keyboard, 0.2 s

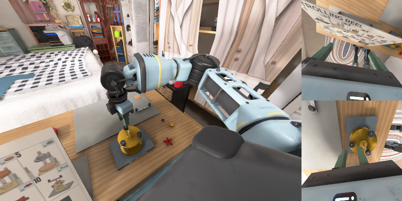R -118 347 291, -1 100 1, 70 1 -72, 32. L -421 164 -6, 0 100 0, 79 0 62, 110. Base. Head -38 39. Camera 502, 0 63 78, 100 0 0

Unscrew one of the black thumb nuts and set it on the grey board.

R> f17
